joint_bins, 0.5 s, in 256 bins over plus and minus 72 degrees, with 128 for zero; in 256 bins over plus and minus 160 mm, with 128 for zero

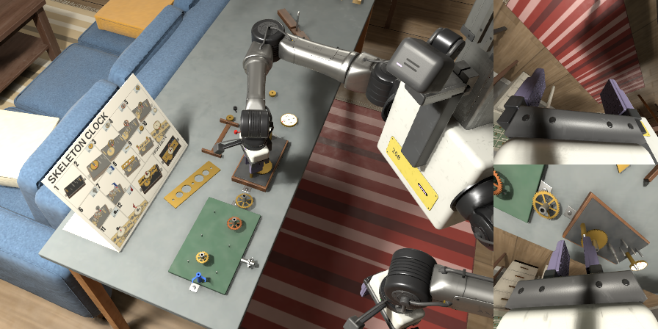R joints 89 56 -92 123 -93 88 -114, 429 -243 909, 0 0 -100, 1 -100 0, 26. L joints -16 129 26 125 125 -74 45, 378 310 1086, 0 0 -100, 0 -100 0, 94. Torso joints 405. Base. Camera 731 486 1946, -22 -56 -80, -93 36 0

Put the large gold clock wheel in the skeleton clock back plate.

122 110 126 110 122 124 120 71 128 128 128 128 128 128 128 255 128 128 128 128
